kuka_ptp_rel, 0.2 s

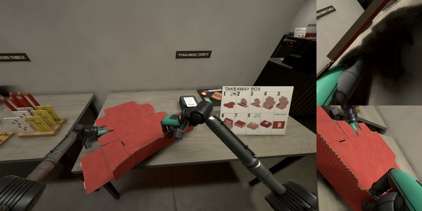R joints 24 32 -28 123 43 -83 1, 426 -84 935, -1 -1 -100, 71 71 -2, 0, tips 15 40 124, 21 53 126, 4 52 125, -12 47 121, -27 48 108. L joints 40 26 -26 42 97 -59 -90, 580 223 747, 15 -28 -95, -47 83 -32, 30, tips 56 -104 75, 27 -143 97, 4 -153 102, -18 -145 97, -40 -124 85. Torso joints 300. Base. Head -5 35. Camera 119 -8 1367, 77 -7 -63, -9 -100 1

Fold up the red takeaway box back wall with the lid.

R: PTP_REL {A1 -4.03, A2 1.29, A3 0.58, A4 0.34, A5 -0.98, A6 5.03, A7 -1.37}
R: SET_thumb({thumb_x -0.4, thumb_y -1.2, thumb_z 0.1})
R: SET_middle({middle_x -0.2, middle_y 1.1, middle_z 0.1})
L: PTP_REL {A1 0.04, A2 -0.03, A3 0.00, A4 -0.10, A5 0.01, A6 -0.02, A7 -0.05}
L: GRIP(30.1)
